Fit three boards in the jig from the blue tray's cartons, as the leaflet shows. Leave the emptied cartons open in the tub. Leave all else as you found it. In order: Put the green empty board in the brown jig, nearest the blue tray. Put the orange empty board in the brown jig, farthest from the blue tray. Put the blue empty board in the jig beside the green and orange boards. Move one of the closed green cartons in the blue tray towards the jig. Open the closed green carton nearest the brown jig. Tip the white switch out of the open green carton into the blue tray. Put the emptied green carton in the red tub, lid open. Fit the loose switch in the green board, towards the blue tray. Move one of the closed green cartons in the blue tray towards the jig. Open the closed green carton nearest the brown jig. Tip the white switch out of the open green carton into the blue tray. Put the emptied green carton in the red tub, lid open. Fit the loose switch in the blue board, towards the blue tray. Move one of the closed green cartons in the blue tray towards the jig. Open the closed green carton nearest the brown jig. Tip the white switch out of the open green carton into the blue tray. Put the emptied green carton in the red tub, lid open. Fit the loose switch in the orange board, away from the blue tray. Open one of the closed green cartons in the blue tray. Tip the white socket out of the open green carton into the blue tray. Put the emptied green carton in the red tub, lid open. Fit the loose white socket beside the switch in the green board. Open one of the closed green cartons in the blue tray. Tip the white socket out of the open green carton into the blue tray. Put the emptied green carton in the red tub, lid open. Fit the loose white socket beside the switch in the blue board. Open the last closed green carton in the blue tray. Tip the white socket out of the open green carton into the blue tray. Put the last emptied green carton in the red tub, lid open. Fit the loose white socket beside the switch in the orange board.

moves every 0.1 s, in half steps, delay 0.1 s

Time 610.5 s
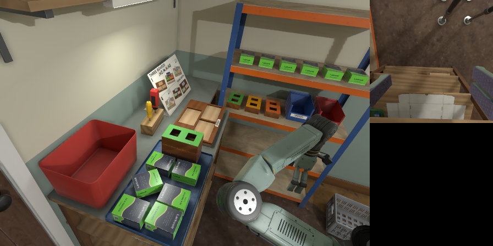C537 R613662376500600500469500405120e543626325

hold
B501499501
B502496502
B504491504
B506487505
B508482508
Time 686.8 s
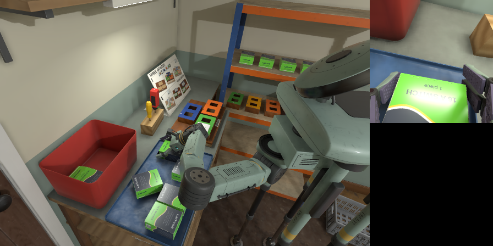C537 R480694442427565522518486597098e516634340

hold
R500500500497504499500
R503502501486516499500
R506504499471526494500
R513504495468522477500e507466505
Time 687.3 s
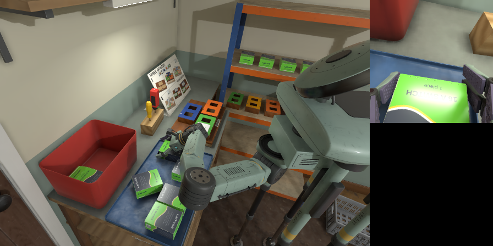C537 R481695442429567523524493597098e517631340

R519502494475512457500e499496503
R526500492480504445500e492510507
R527498491481500442500e488506519
R528496493481500442500
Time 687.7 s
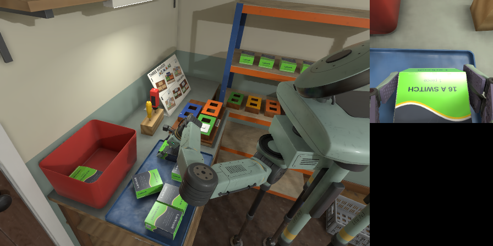C537 R485695440455588515532501595098e517630342

R527496494483500445500
R518498495489500465500
hold
hold
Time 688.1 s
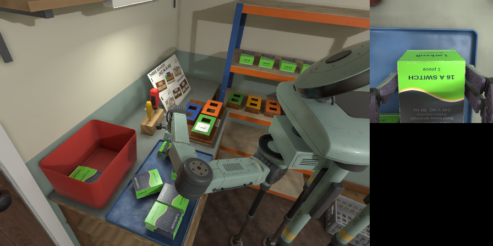C537 R489694439484598506532500595098e514631346

hold
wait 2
R500502500
hold
R500502500
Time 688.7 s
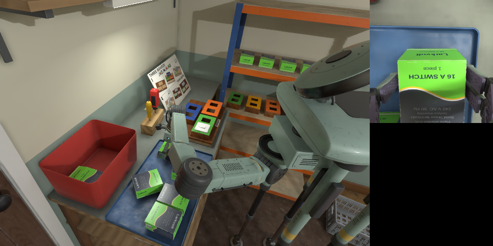C537 R489694439483598505532500595098e514631346

hold
hold
R500500500500500500478
hold
hold
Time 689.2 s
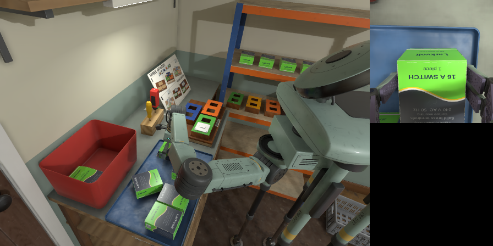C537 R489695439483598505532500595095e514631346

hold
hold
hold
hold
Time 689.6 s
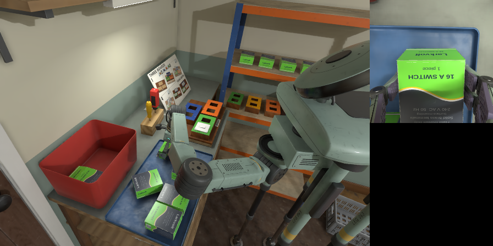C537 R489694439483598506532500595085e514631346

hold
R503498498500500496500
R518484499494500481500
R538470499487500466500
R565466497486500464500
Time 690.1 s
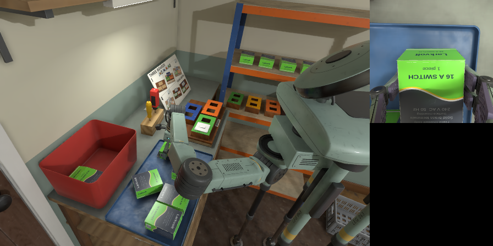C537 R491693438492600503532500595084e513631349

R582472494487500466500
R577482493489500465500
R554488497487500461500
R523492500485500453500
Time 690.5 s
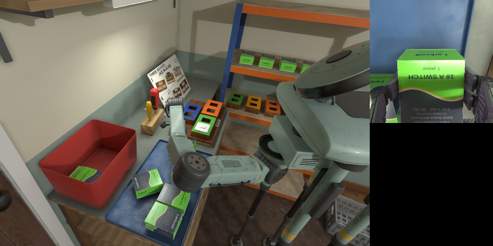C537 R506687437517598495532500595084e511631353

R499494503483500450500
R487496505481500446500e474516568
R483496507483500450500e481500571
R490496506490500471500e491492544
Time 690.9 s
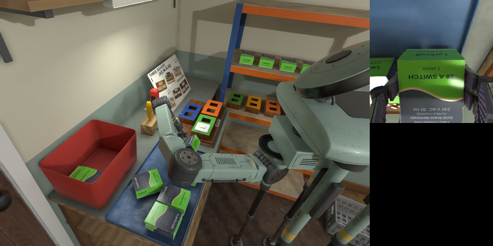C537 R506686438551585484532499595084e506634365

hold
hold
hold
R497500499500500500500
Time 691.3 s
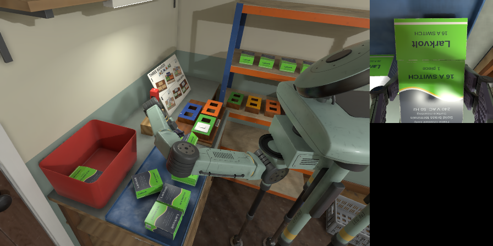C537 R505686439557580482532499595084e506633367

hold
R500500500
hold
hold
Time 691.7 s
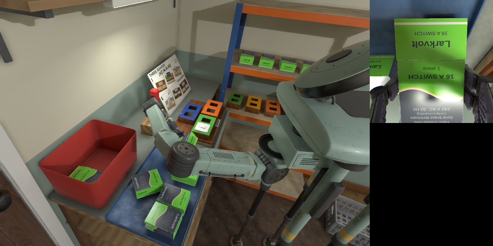C537 R505686439557580482532499595084e506633367

hold
R511488496
R523476492
R531466489
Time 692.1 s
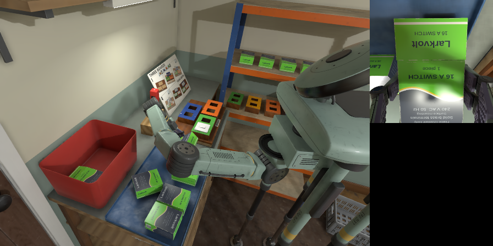C537 R507685438557580482532499595084e507632365

R529466490
R523458492
R516446491501500502500
R498436488501500511500
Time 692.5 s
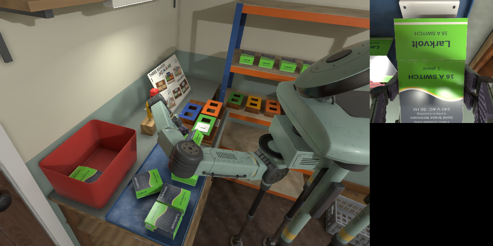C537 R512676436557580482532499595084e509627362

R474430483504500519500
R442426475508500530500
R421428467510500538500
R408430460510500538500
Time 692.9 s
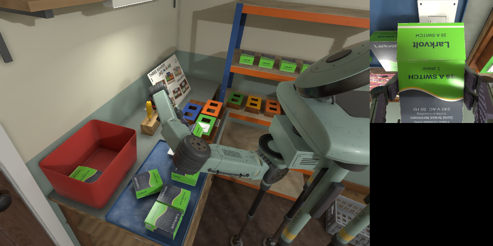C537 R505662432543589485532500595084e515617358

R399430456509502536500
R396430456507502533500
R393432453507500533500
R390440452508500530500
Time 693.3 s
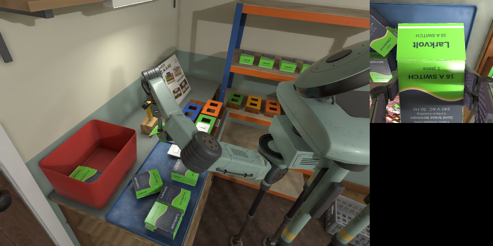C537 R484647423520598491532502595084e520610355

R387456452507500528500
R381472448507500528500
R375486447508500530500
R374496445509500527500
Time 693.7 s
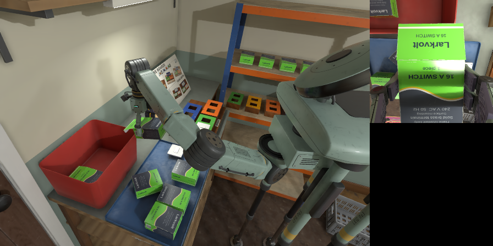C537 R461639412501600497531503595084e520610355

R372500446508500526500
R373502448507500524500
R375508447506500522500
R386524450505500518500
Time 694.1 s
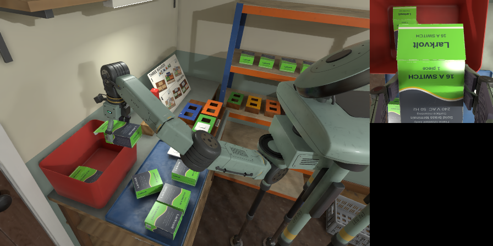C537 R436638401485599503530502595084e516614359

R396544456505500513500
R414572466
R430598474
R443614477499500498500
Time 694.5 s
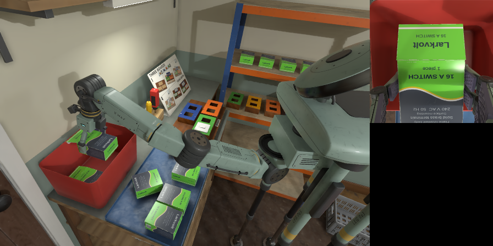C537 R417648392479598506530501595084e510622366

R453620478499500494500
R467612487499500494500
R478600494497500495500
R489582497498500497500
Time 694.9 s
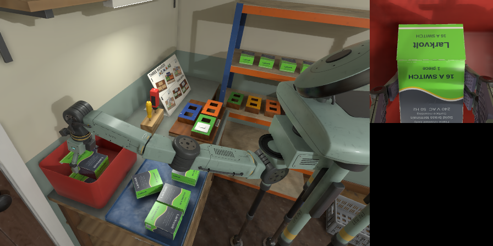C537 R408671388482598506530500595084e505634371

R496564500
R500536500
R500512500
hold
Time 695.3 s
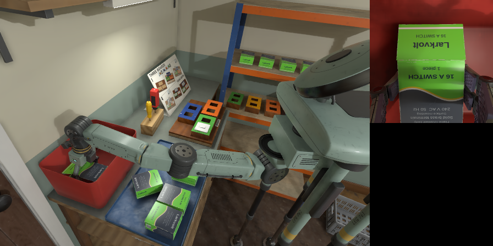C537 R407682388484599505530500595084e505638369

hold
hold
R500502500500500500514
R500502500500500500509
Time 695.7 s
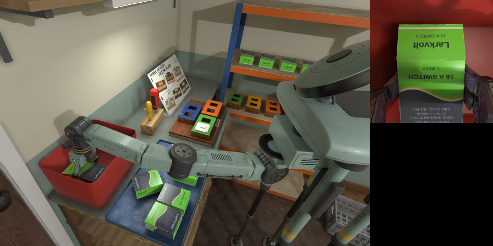C537 R407682388484599505530500595084e505638369

hold
hold
hold
hold
R501478502
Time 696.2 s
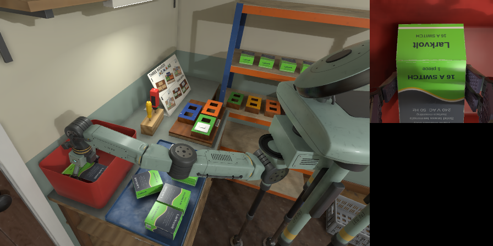C537 R407682388484599505530500595093e505638369

R501440502501500502500
R505420504502500508500
R514428508502498515500
R522444510503498521500
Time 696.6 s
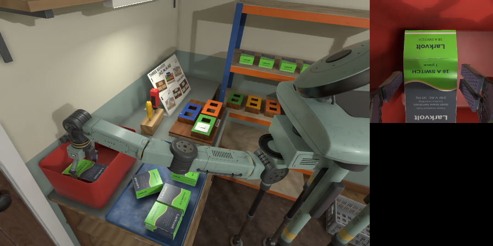C537 R408670389480598506530500595093e507631365

R533454518507500524500
R548458528508500526500
R561458534507500528500
R578454543507500524500
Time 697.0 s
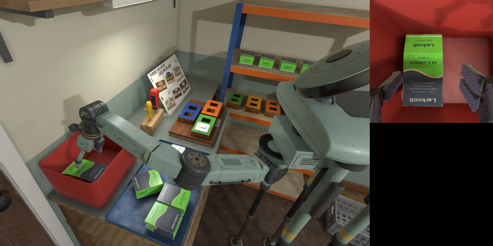C537 R416661393463593508529503596093e517626344

R594446552506502519500e547482436
R602446557503502514500e530500455
R604452558503500510500e517510469
R603472559
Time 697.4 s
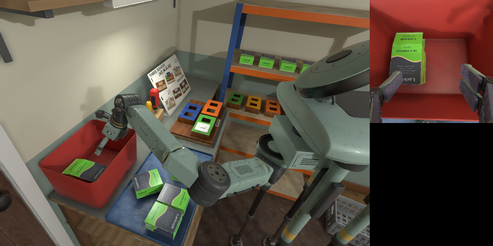C537 R434650404450586511529505596093e525624334

R607496558
R604524558499500494500
R604546558497500490500e486524503
R602560557498500488500e475536509
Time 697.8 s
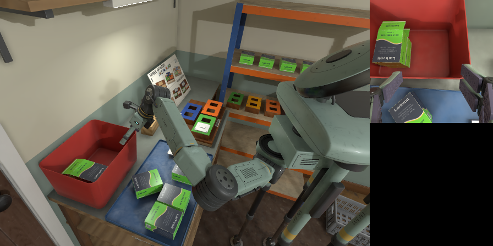C537 R456651415450586510528505596093e526623332

R601568555498500485500e477526513
R600568554496500481500e479508524
R602568554495502475500
R600568554494502469500
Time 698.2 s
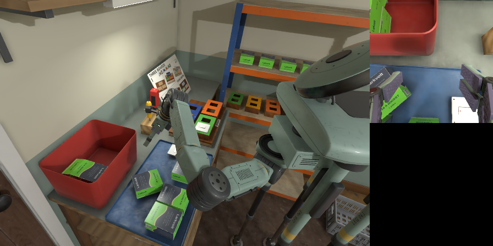C537 R476664427459591509529504596093e522626336

R596564551493500463500
R584556542491500459500
R570552534490500455500
R546550524493500463500e474516540
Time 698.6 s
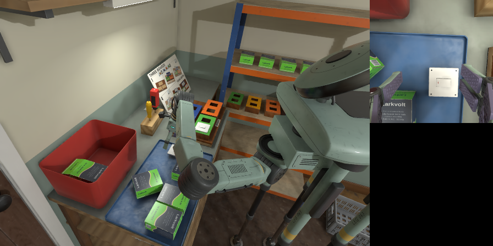C537 R495677437484599503530502595093e515629347

R527546515494500473500e483514526
R513528506497500486500
hold
hold
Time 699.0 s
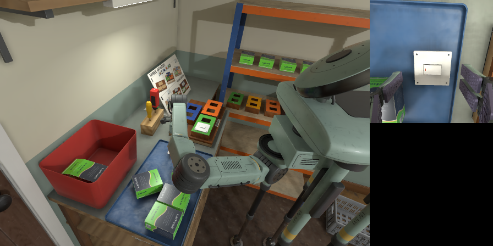C537 R500684439500600499530501595093e512631350

hold
hold
R501520502502502499500
R504538502
R503546501
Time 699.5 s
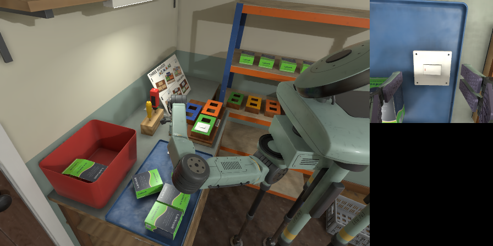C537 R500687439501600500531500595093e512633350

R501540502
R500524500
hold
R500500500
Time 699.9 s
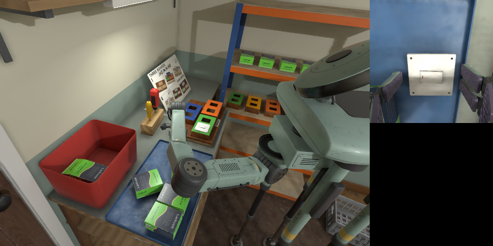C537 R501693440501600500531500595093e511635350

hold
R500500500500500500460
R500500500500500500460
R500500500500500500460
R500500500500500500460
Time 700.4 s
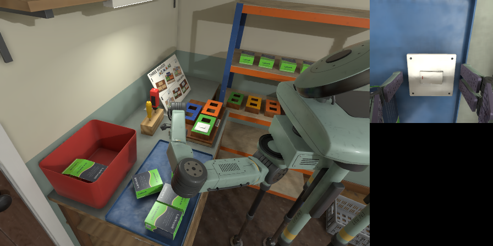C537 R501693440501600500531500595087e511635350

R500500500500500500460
R500500500500500500460
R500500500500500500490
R500500500500500500490
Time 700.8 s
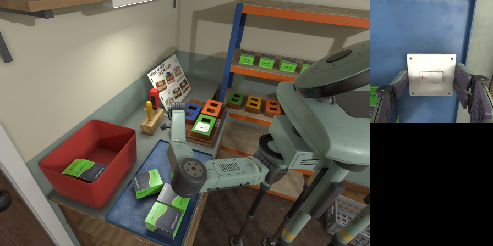C537 R501693440501600500531500595074e511635350

R500500500500500500490
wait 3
R501494506500504500500
R508470534503524501500
R516442569504546502500
R522432595505564504500
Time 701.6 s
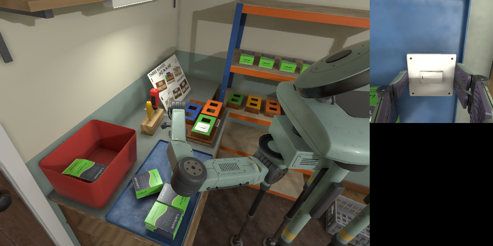C537 R502689444500600502541498591074e509633356

R526436610506572506500
R529448619508578507500
R528458622507582508500
R530468625508584509500
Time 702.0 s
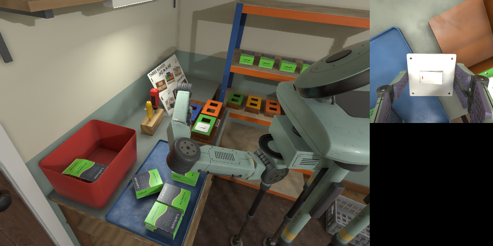C537 R507677467498600506582498558074e505631378

R530476626506584510500
R531484627507584512500
R530492626507582512500
R526502610507572512500
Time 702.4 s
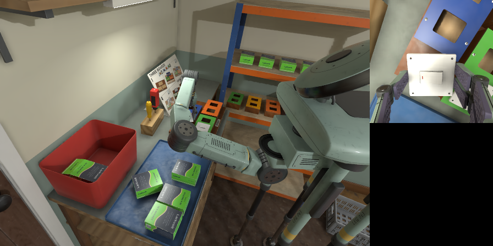C537 R513672493496599511600503502074e506631401

R520510588504560511500
R510512550504534507500e508516542
hold
hold
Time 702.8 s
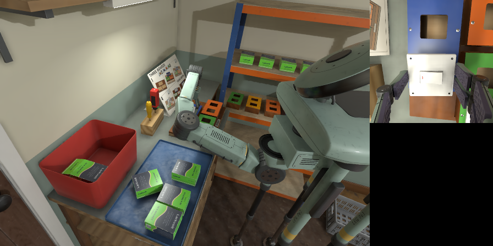C537 R517674508495599514594509467074e508634412

hold
hold
R500504500498500501500
R500506500
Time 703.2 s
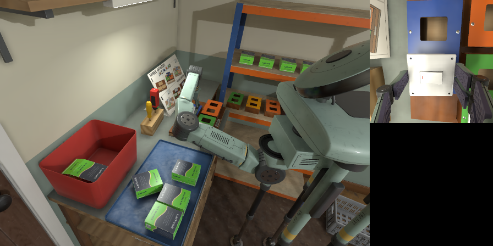C537 R516674508495599515594510467074e508634412

R502508499498500501500
R502510499
R502508496
R503504494499500498500
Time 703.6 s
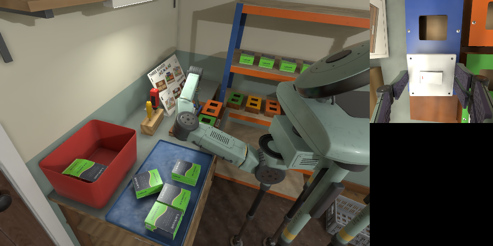C537 R517676508494599514594510467074e508634412

R501502495494500497500
R498504501485500495500
R498508508483500494500
R498510508484500496500
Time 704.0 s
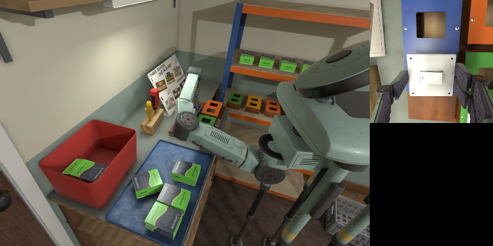C537 R517677508497600507594505467074e510634416

R499508505489500497500
R498508504492500498500
R498512501
R499512503
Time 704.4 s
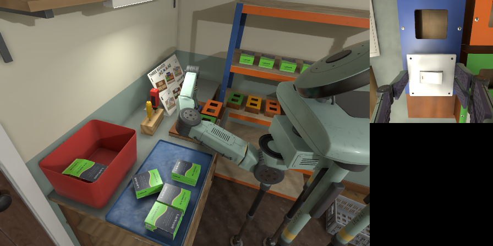C537 R516679509500600500594500466074e511635420

R500512500
R500512500
R500512500
hold
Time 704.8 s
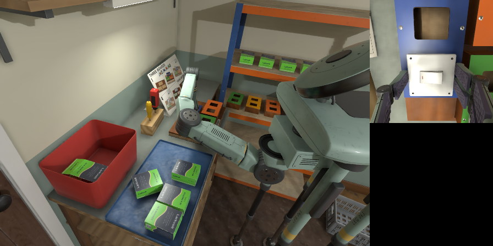C537 R516681509500600500594500466074e511636420

hold
hold
R500500500500500500540
R500500500500500500540
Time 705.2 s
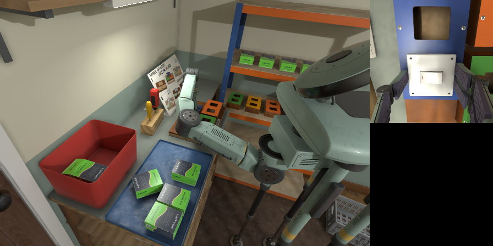C537 R516682509500600500594500466075e511636420

R500500500500500500540
R500500500500500500538
hold
hold
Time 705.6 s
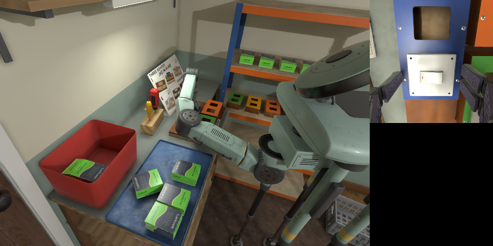C537 R516682509500600500594500466103e511636420

hold
hold
hold
hold
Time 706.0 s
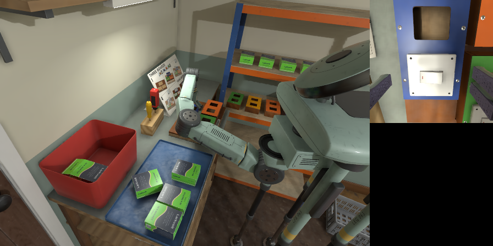C537 R516682509500600500594500466120e511636420

R499496489500492500500
R494488453500468500500
R488482415500444500500
R486486386500428500500
R484492375499420498500
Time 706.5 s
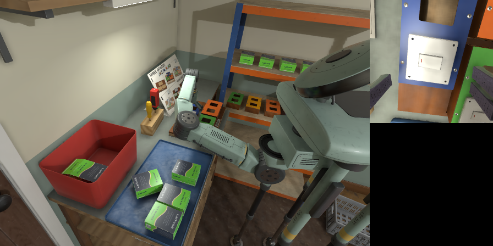C537 R515679498500600500600501492120e507633406

R485498368499416498500
R484498367499414498500
R485500368497416499500e504488371
R485500368499414498500
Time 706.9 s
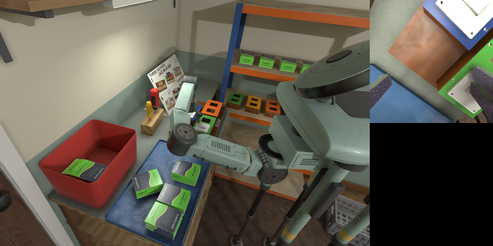C537 R512679471499600500587500550120e505630378

R484502371499416498500
R484502371499416498500
R483504369497416499500
R485504368499414498500
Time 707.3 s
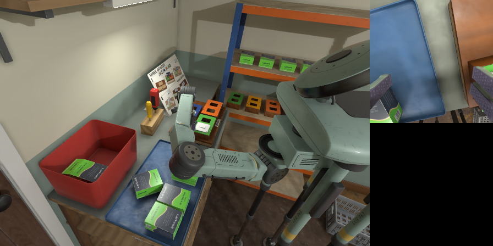C537 R509679445500600501544500590120e513627351

R485506368499416498500
R484506371499418498500e577496389
R484506367497416499500e587496395
R485504368499414498500e595496404
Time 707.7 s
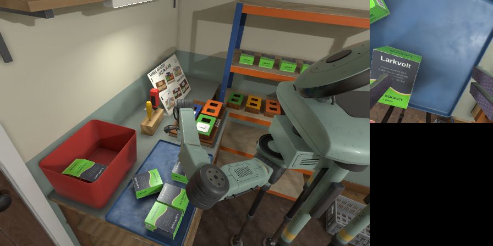C537 R506681418500600501485499599120e530626327

R484504371499416498500e597494417
R484506371499416498500e602492425
R485506373497418499500e600492438
R484508375497420499500e596496447
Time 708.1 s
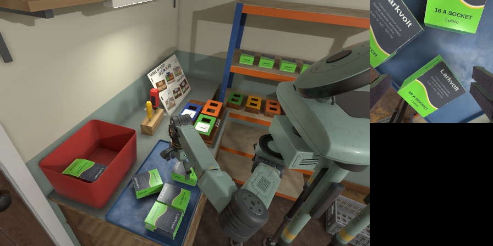C537 R503682391500600501432499573120e551625311

R486510386498428501500
R489514407498442501500
R494510446497466499500
R497504483499488498500
